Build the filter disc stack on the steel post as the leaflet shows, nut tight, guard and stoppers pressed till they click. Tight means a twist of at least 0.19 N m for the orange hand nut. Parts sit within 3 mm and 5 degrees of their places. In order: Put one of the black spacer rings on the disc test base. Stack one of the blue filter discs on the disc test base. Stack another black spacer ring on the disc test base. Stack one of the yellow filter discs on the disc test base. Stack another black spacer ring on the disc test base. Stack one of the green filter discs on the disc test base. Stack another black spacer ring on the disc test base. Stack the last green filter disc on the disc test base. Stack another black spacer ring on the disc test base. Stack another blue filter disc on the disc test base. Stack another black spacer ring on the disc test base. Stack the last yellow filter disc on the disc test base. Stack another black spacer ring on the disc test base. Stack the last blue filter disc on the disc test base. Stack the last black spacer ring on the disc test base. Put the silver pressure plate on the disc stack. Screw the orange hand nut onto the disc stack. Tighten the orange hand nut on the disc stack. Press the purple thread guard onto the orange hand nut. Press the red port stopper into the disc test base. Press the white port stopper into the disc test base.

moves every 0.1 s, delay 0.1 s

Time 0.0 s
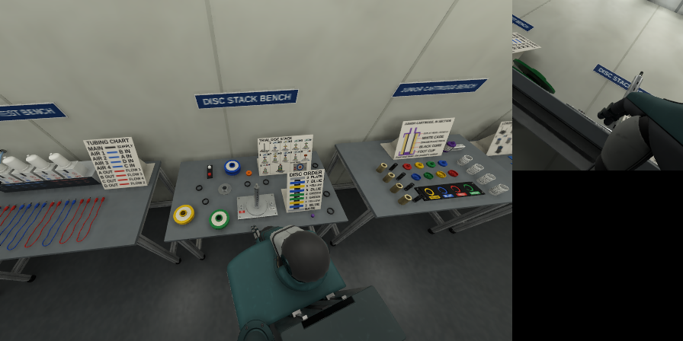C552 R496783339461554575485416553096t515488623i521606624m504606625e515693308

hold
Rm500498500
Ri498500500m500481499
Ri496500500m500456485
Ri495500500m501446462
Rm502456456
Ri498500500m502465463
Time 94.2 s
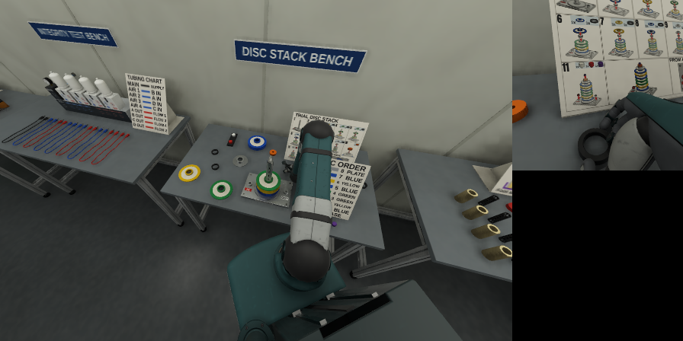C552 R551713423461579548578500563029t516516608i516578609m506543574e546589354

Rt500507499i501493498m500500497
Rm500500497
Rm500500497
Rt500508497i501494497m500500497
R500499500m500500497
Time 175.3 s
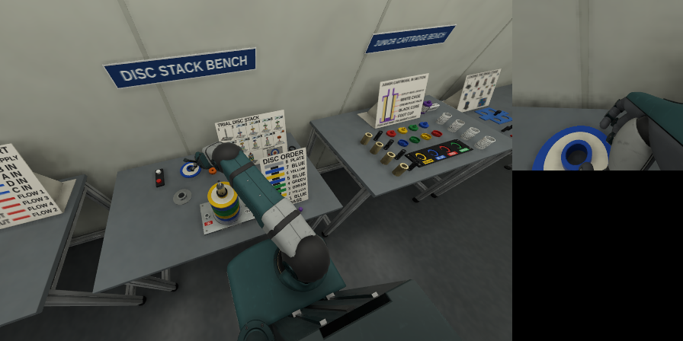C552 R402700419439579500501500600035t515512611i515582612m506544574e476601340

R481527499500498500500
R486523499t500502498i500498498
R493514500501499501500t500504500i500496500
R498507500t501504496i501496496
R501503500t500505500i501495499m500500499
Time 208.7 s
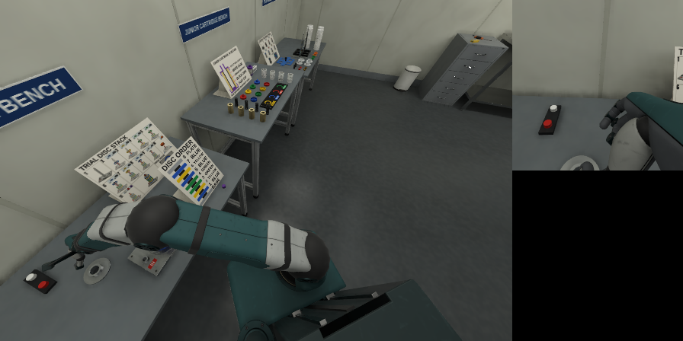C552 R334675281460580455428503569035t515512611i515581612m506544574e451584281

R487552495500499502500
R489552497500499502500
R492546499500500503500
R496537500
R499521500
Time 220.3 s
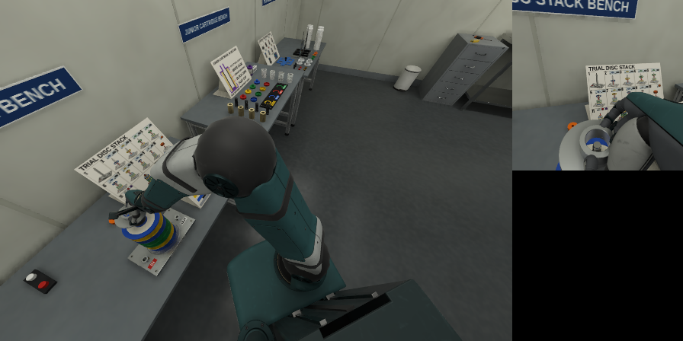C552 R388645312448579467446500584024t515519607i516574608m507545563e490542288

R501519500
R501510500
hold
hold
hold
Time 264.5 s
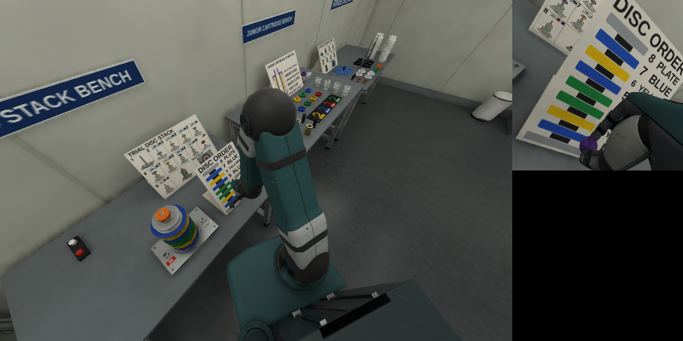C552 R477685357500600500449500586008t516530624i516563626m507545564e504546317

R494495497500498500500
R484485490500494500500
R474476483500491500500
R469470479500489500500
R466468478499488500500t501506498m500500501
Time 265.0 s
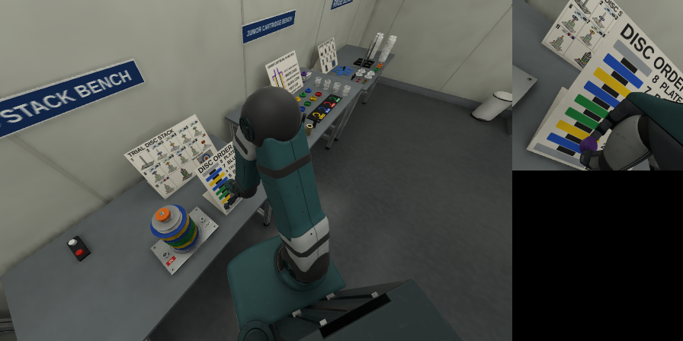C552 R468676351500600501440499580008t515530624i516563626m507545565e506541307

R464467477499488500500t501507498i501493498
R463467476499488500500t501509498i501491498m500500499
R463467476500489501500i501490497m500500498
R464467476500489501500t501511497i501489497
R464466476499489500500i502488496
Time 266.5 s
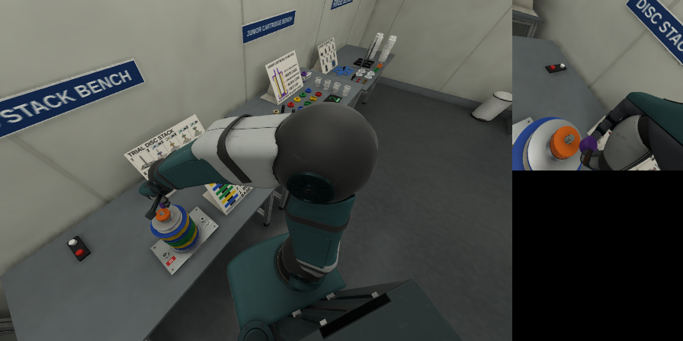C552 R417632317500600500407500537007t515531624i516562625m507545563e514532281

R497500496t501508498i501492498
Rt501505499i500496499
Rm500500502
hold
R500501499m500500502
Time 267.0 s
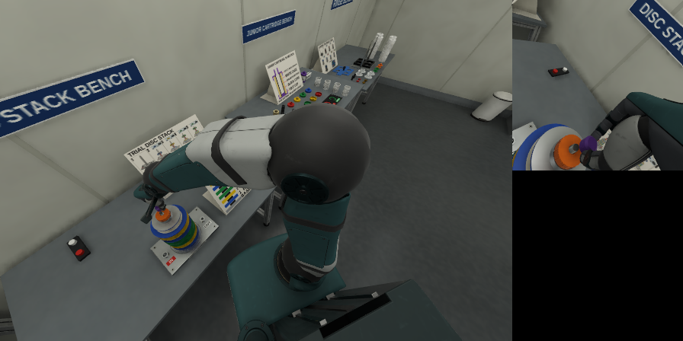C552 R416632316500600500407500537008t515530624i515563626m507544564e514532281

R499507497
R497513495500499500500
R497513496
R499511498
R501506499500500500500
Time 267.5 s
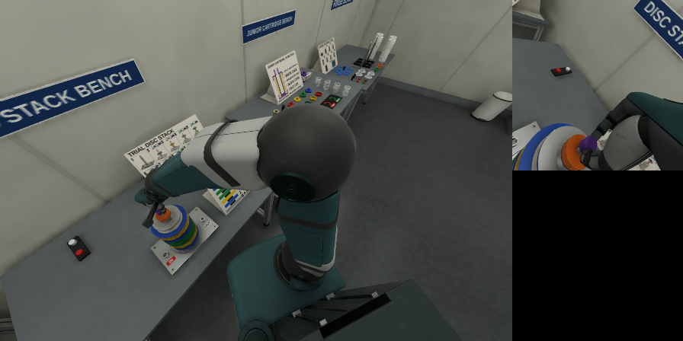C552 R415637314499600500407499536008t515531624i515563626m507544565e511533282

Ri501494498m500500501
hold
hold
R500503500t501507498i501493498
R500506500t501512497i502488497
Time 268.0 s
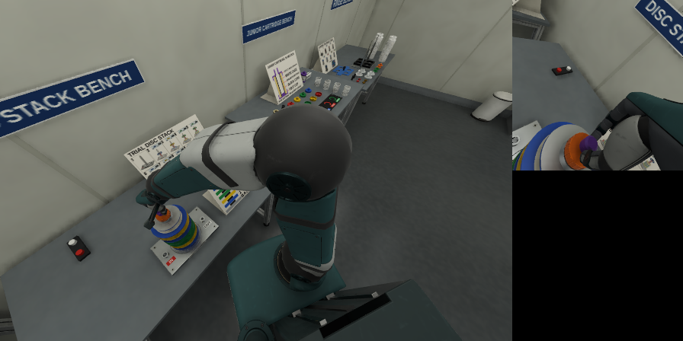C552 R415639314500600500407500536007t515531624i515563625m507544566e510533282

R500508500t501515495i502485495m500500499
R500509499t502517495i503484495m500500498
Rt502520493i503481493
Rt503523492i504478492m500501498
Rt504526490i505476490
Rt504529488i505473488
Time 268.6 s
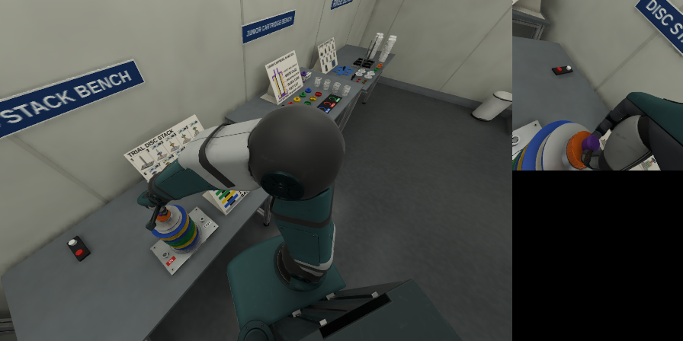C552 R415640314499600500407499536006t515532624i516561625m507545563e509534283

Rt505532486i506471486
R500501500
R500497499
R499497499i506470486
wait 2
Rt502517494i503484494
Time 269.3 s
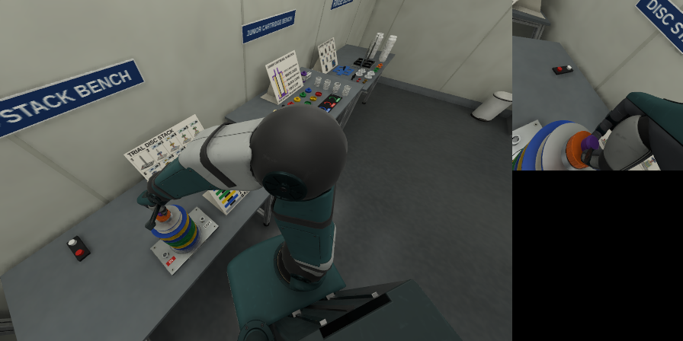C552 R416640314500600500407500536006t515532624i515561625m507545563e510533282

R499497499t500499500i500499500
R500485499t500498500i500502500
R500471499t500496500i500504500
R500461500t501491500i500509500m500500502
R501464503t501490500i500511500m500498506
R501488515501501499500m499500506
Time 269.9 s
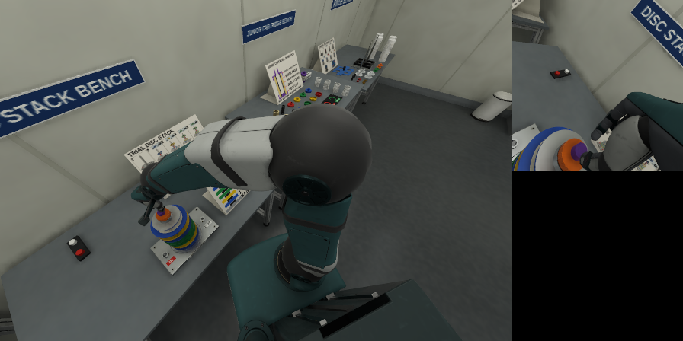C552 R415628314499600500407499536017t515524624i515569626m507545564e517532280

R503515526502502499500m499500506
R503532533503503499500m500500505
R503535533504502499500m500499504
R503532527503502500500m500499503
R504527519502502500500
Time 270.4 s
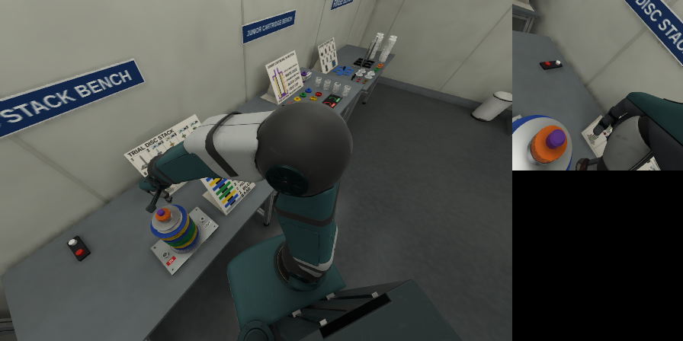C552 R417636326501600504408500539024t515519624i515574625m506544573e510534284

R504516510
R503505504501500500500
hold
hold
R500500501
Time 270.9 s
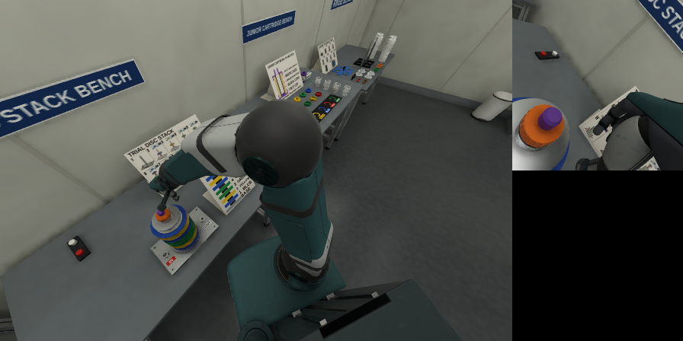C552 R418643331501600506408499540024t515519624i515574625m506543574e505535288

R500498501
R500493500e500493500
R500487500e499486500
R500482500e499481501
R500479500e500479500
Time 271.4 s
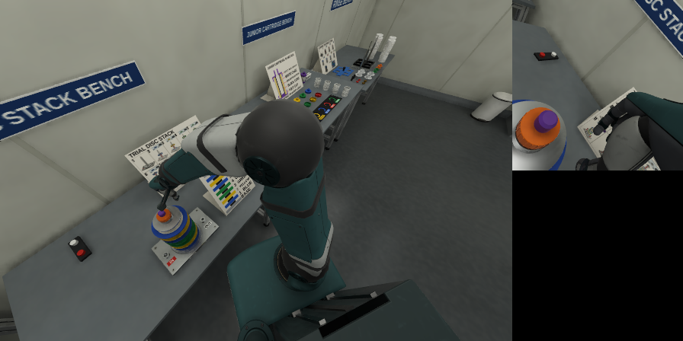C552 R417643332501600506408499540024t515519624i515574625m506543574e506534288

R500474500e502477499
R500473500e503477499
R500476500e501478499
R500479500e500479500
R500479500e500479500
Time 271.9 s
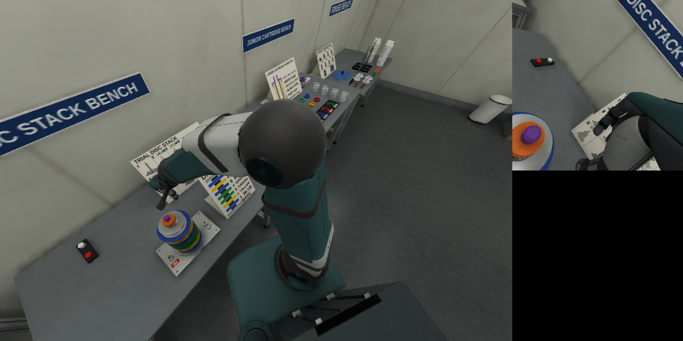C552 R417641331501600506408499540024t515519624i515574625m506543574e506534287

R500478500e501479500
R501479500e500479500
R501479500e500478500
R500480500e499478500
R500479500e499478500
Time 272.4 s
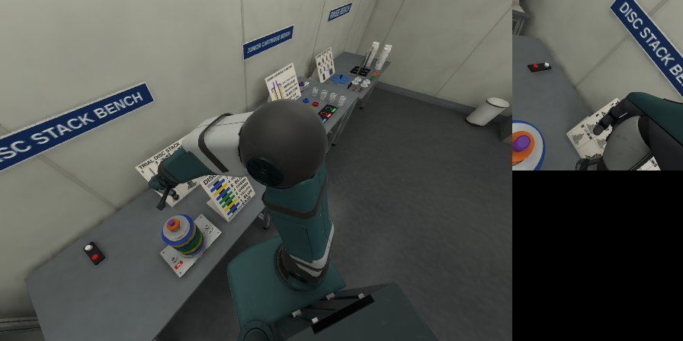C552 R418641331501600506408499540024t515519624i515574625m506543574e506534287

R500478500e500478500
R500477500e501478500
R500478500e500479500
R500479500e500479500
R500480500e500479500
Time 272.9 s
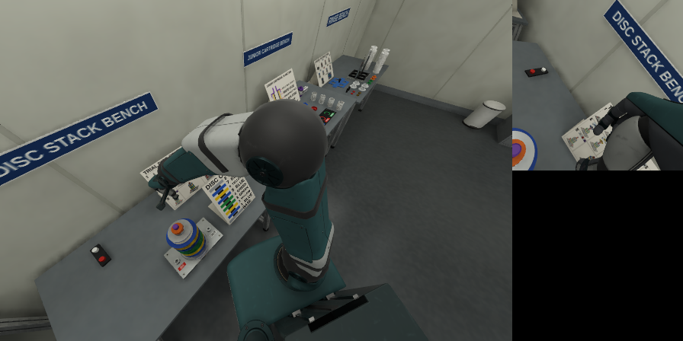C552 R417641331501600506408499540024t515519624i515574625m506543574e506534287

R500480500e499479500
R500479500e500478500
R500478500e500478500
R501478500e500478500
R501480500e499478500
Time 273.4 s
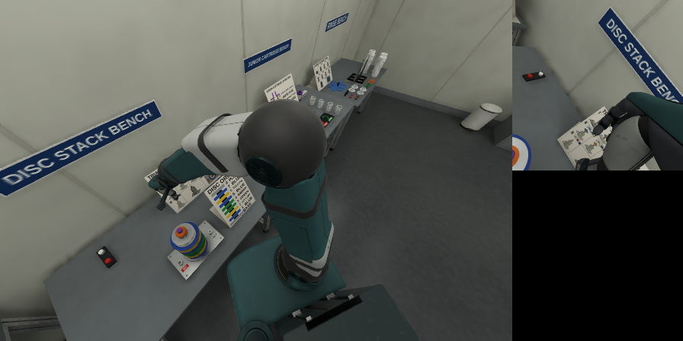C552 R417641331501600506408499540024t515519624i515574625m506543574e506534287

R500484500e497479502
R500489500e497485502
hold
hold
R500499500
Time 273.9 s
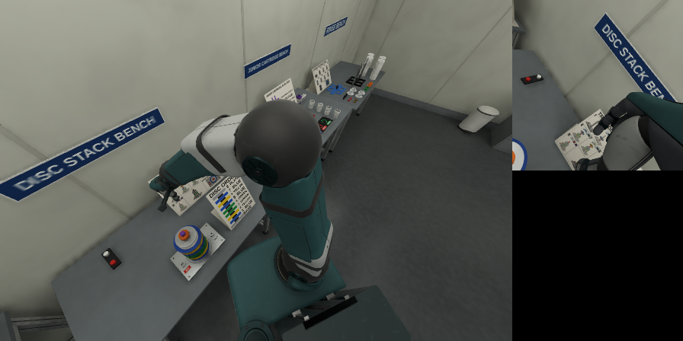C552 R418643331501600506408499540024t515519624i515574625m506543574e505535288

hold
hold
hold
B498500504
B494500515
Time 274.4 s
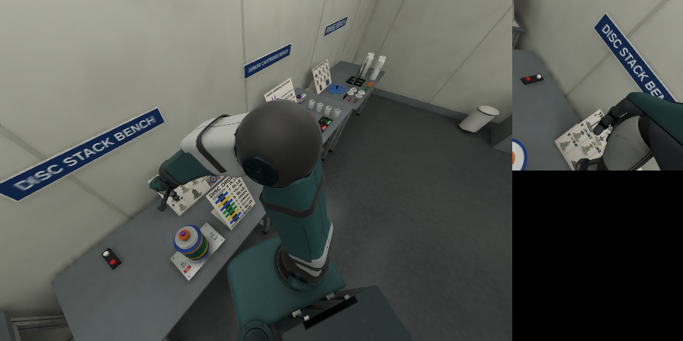C552 R417643331501600506408499540024t515519624i515574625m506543574e506535288

B489500530
B484499546
R500499497 B479499560
B475498571
B472498580
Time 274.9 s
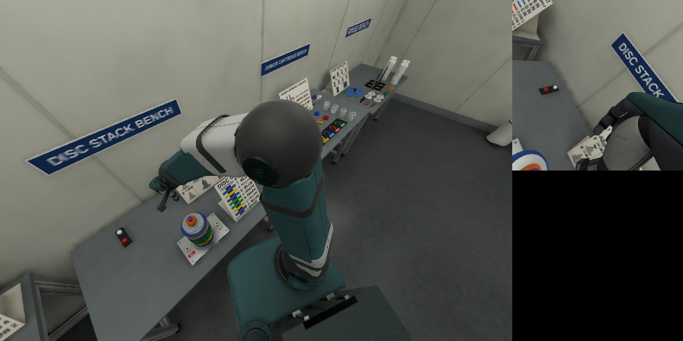C552 R417643331501600506408499540024t515519624i515574625m506543574e506535287

R501499499 B470497586
B469497589
B469496590
B470496585
B472496578
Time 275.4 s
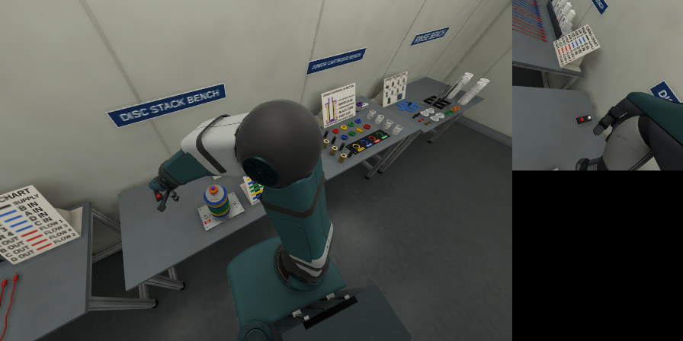C552 R417643331501600506408499540024t515519624i515574625m506543574e506535288

B475497568
B479497556
B483498543
R500500501 B488498528
R500500502 B494498513
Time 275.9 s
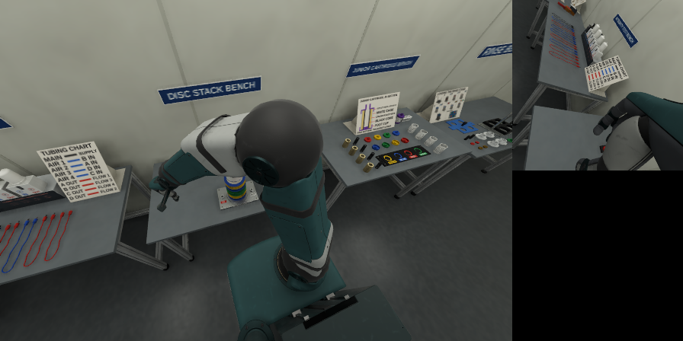C552 R417643331501600506408499540024t515519624i515574625m506543574e505535288

B502498505
R500501502 B511498505
B521498512
B532499520
R499500501 B541499529
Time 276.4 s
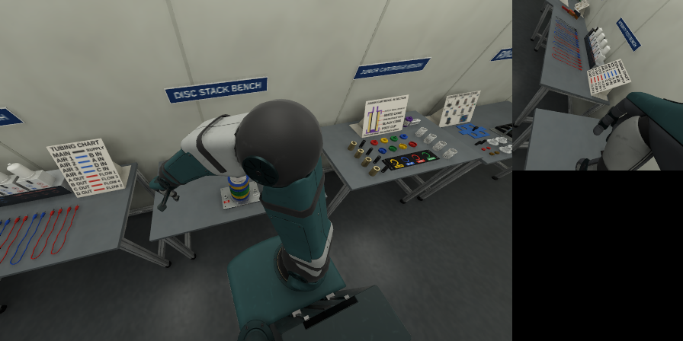C552 R417643332501600506408499540024t515519624i515574625m506543574e505535288

B550500534
B556501539
B562501543
R499500500 B566502545
B570503547
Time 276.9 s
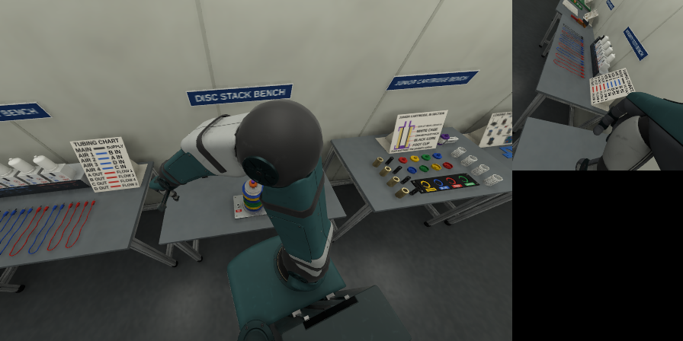C552 R417643331501600506408499540024t515519624i515574625m506543574e505535288

B571503548
B571503546
B569503545
B566503543
B560503539
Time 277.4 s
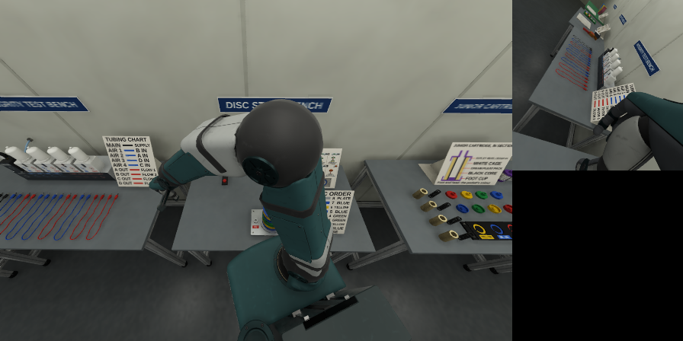C552 R417643331501600506408499540024t515519624i515574625m506543574e507535285

B554503535
B547502529
B537502522
B528502516
R502499499 B518501510
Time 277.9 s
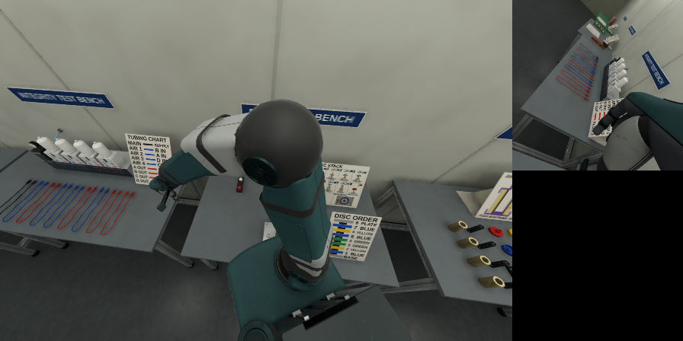C552 R417643331501600506408499540024t515519624i515574625m506543574e506535287

hold
hold
R501499498
hold
hold
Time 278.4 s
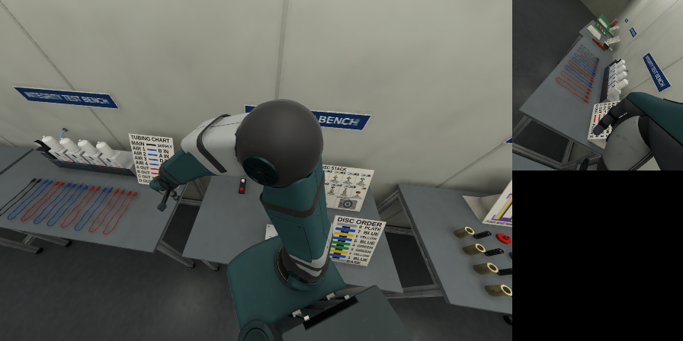C552 R417643332501600506408499540024t515519624i515574625m506543574e505535288

hold
hold
hold
R506513509501501500500
R513527520502502499500
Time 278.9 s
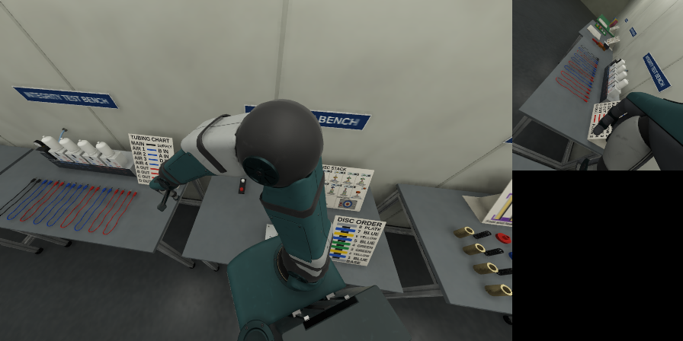C552 R418643332501600506408499540024t515519624i515574625m506543574e506535288

R517537527503503499500
R519539530503504499500
R521540530503504499500
R521540531504504499500
R521541532504504499500
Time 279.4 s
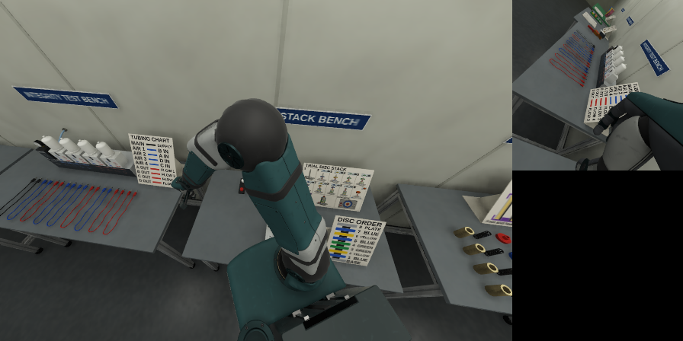C552 R428665347504599511411498546024t515519624i515574625m506543574e496542300

R521541532504503499500
R521540531504503498500
R522541531503504498500
R521540531503504498500
R522541531504503498500
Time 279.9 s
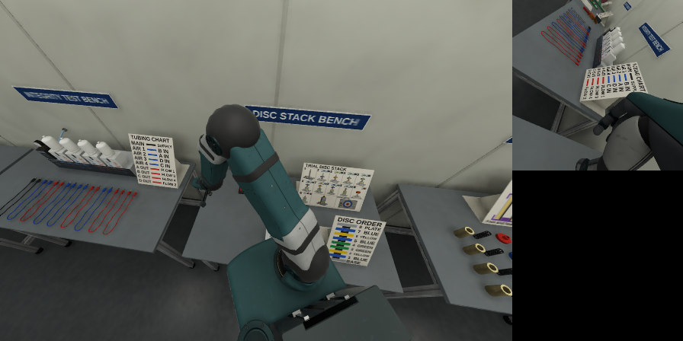C552 R438686363508598516415498552024t515519624i515574625m506543574e487554316

R521541532504503498500
R521541531504503498500
R521540531503503498500
R522540530503503498500
R521540530503503498500
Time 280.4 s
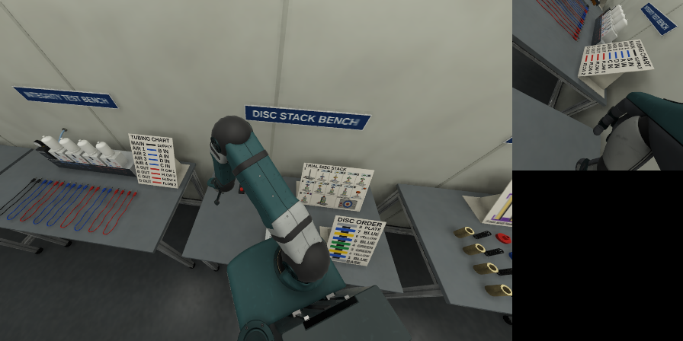C552 R448706378513597521417499556024t515519624i515574625m506543574e485569330

R521540530503503498500
R521541531504503498500
R521541531504502498500
R521540531503502498500
R520540530503502497500
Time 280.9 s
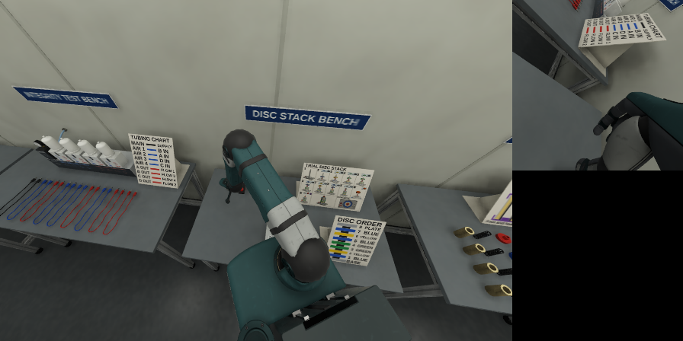C552 R459729395518595526420499560024t515519624i515574625m506543574e488594346

R520540530503502497500
R520539529503502498500
R517534526502502498500
R513527520502501498500
R508515512
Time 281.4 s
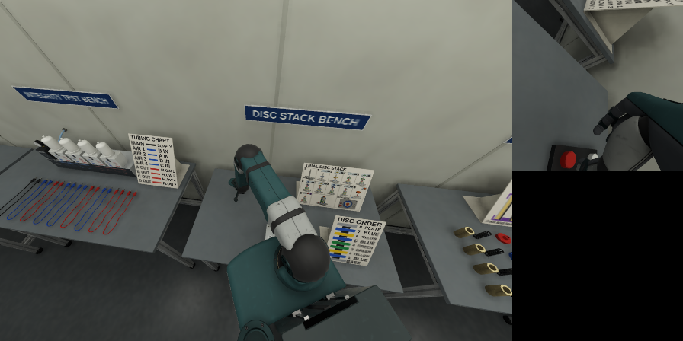C552 R469748409523593528422500563024t515519624i515574625m506543574e493614352

hold
hold
hold
R502509504500501500500
R505518507
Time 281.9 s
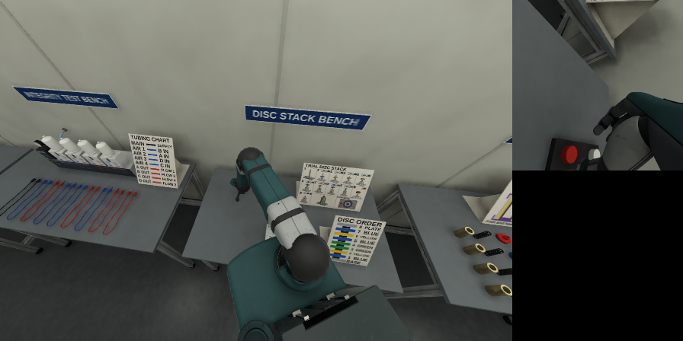C552 R470751411524593529423500563024t515519624i515574625m506543574e494617353

R506523508500502500500
R506523507
R504521505
R502517503
R501510501
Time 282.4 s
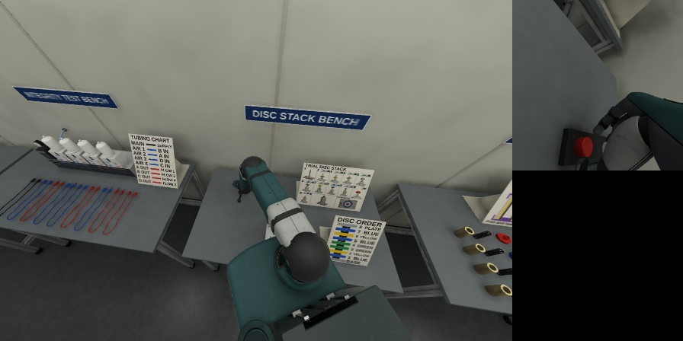C552 R472762414525593528424500565024t515519624i515574625m506543574e497630352

hold
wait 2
Rt500504500i500496500m500500499
Rt500502500i500498500m500501500
Rt500504500i500496500
Ri500496500m500500501
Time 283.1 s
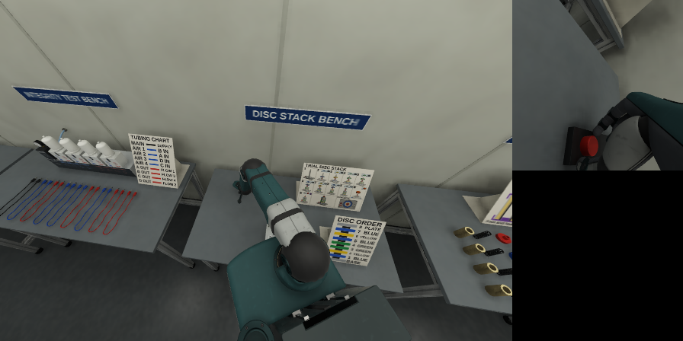C552 R472763414525593528424500565020t516522624i516572625m506544574e497631352

Rt500510500i500489500
Rt499510500i500489500
Rt499510500
Rt500500499i500497499
Rt501504498i501493497m500500498
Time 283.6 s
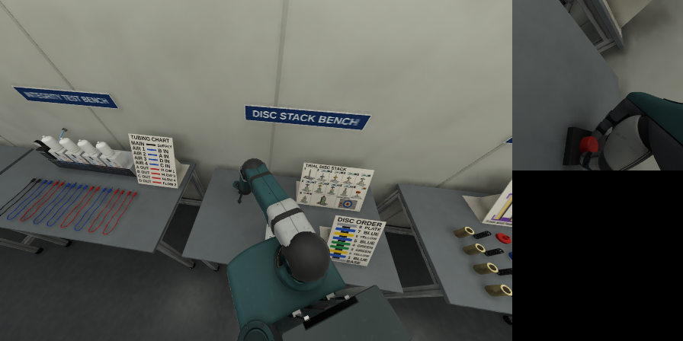C552 R472762414525593529424500565010t515528625i515564626m506543574e497631352

Rt502509497i502489496m500500497
Rt502511497m500500497
R500498499t501512497i501490497m500500497
R502489497m500500497
R504479492m500500497
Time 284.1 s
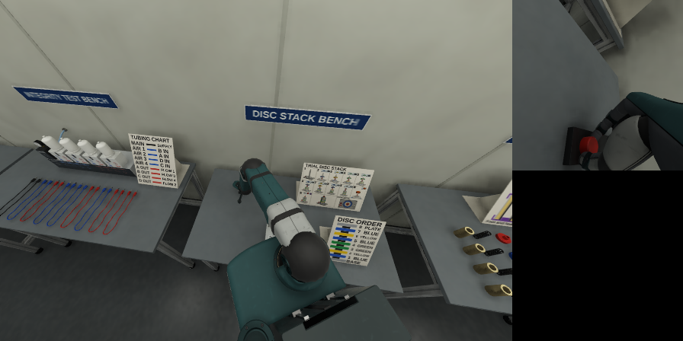C552 R472761413525593528424500565010t516528624i515562625m506544570e497629353

R512479478500501500500m500500497
R520485463
R524489455500501500500m500500497
R525490453500501500500
R525491452m500500497
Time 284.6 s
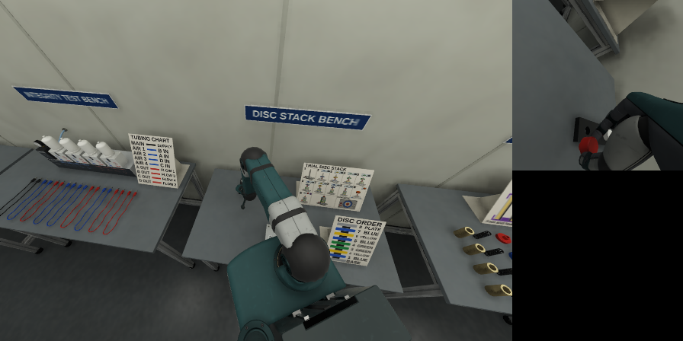C552 R480753398524593529425500566010t515528624i515562625m506544566e497617354

R525492452499501500500
R526492452499502500500
R525493452m500501498
R524494451
R524495451500501500500
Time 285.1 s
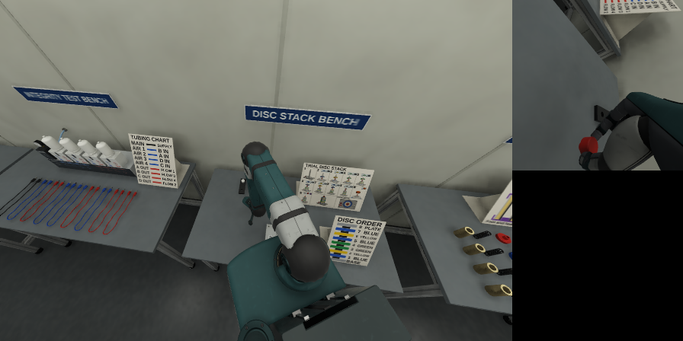C552 R493748373525593528426500567010t515528624i515562625m507545563e498611354

R524496451
R524497450500501500500
R524496450500501500500
R524496451500502500500
R527499453500504500500
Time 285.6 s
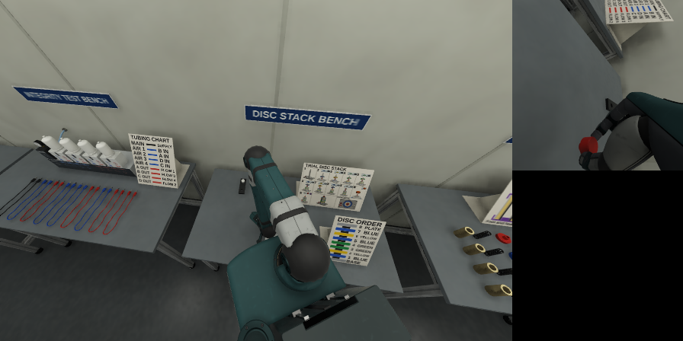C552 R506745344526593527428499569010t515528624i515562625m507545562e501619355

R529502456499506500500
R528504463499507500500
R524504472500507499500
R515503485
R506501495500502500500
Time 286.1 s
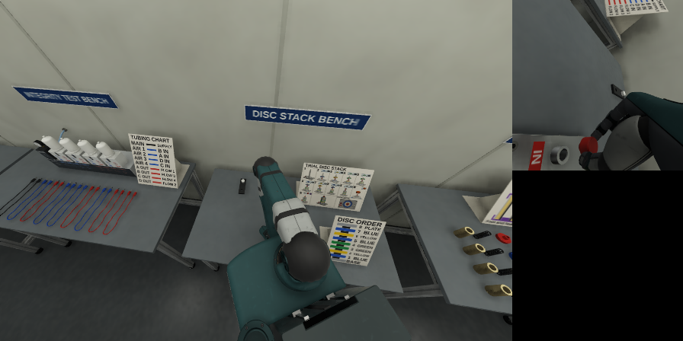C552 R518746328528593524435500576010t515528624i515562625m507545562e508632356

R501500500500501500500
hold
R501500500
hold
R500500500
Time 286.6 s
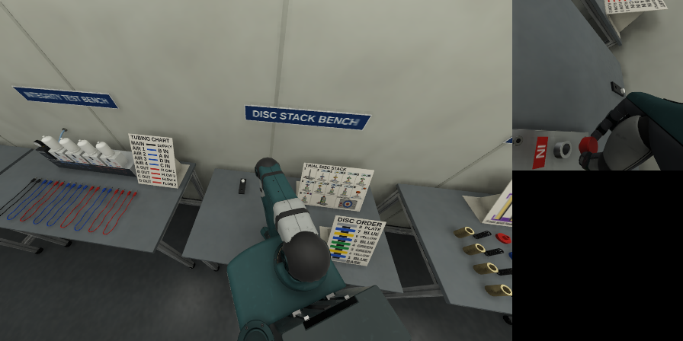C552 R518746328529593524436500577010t515528624i515562625m507545562e510633356

R499500501
hold
hold
hold
R502513503500501500500
R503526505500502500500
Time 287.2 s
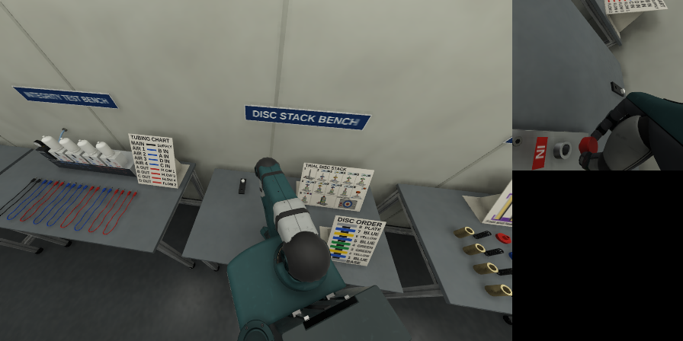C552 R518747328529593524436500577010t515528624i515562625m507545562e511634356

R503526504
R501518501
R500510500
hold
hold
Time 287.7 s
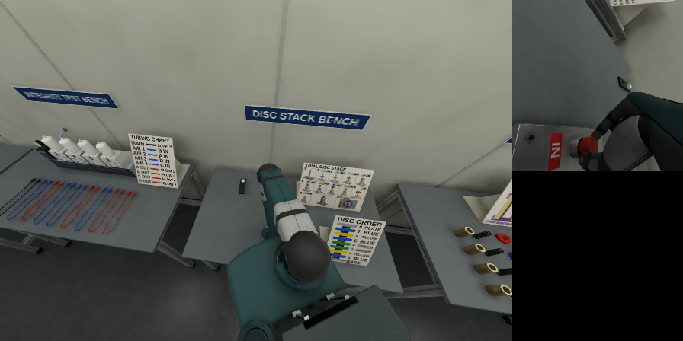C552 R519757329529593524437500578010t515528624i515562625m507545562e512641355

hold
R500503500t502520494i503483494m500500501
R500506500t503530488i505473488
R500508500t504532487i506471487
R500509500
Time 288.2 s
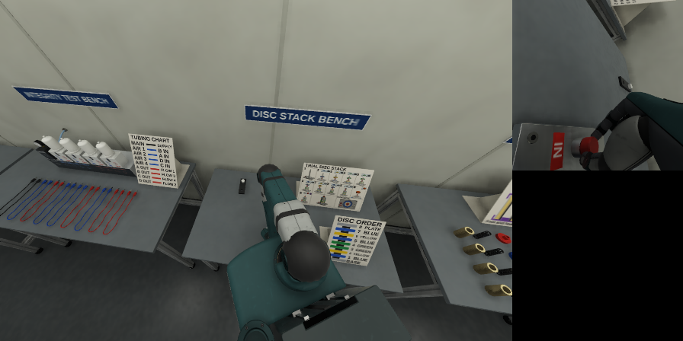C552 R519758329529593524437500578009t514529623i516562625m507545563e512642355

R499508501t505531488i506470486
hold
hold
R500505501
R500502501
